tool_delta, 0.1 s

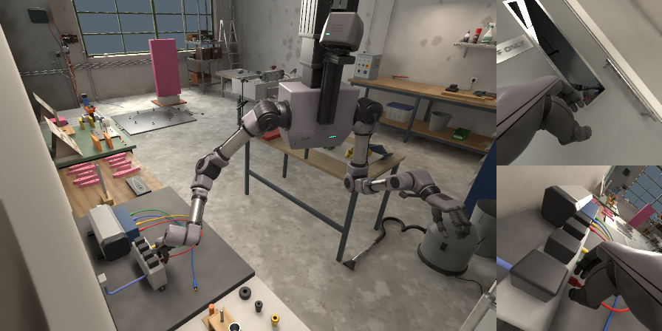R -361 928 845, -5 100 -4, -62 0 79, 28, tips 15 26 124, 22 69 125, 5 69 125, -11 41 62, -27 38 56. L 664 605 657, 14 75 -64, -13 66 74, 38, tips 15 -21 125, 23 -73 125, 5 -73 125, -11 -40 66, -27 -38 59. Base. Camera 989, 1 48 88, 100 -1 0

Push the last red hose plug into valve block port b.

R485490479501499486512t500494500i500505500m500505500r500500503l500499503 L500500500500500500501t500500500i500500500m500500500r500500500l500500500 B500500500
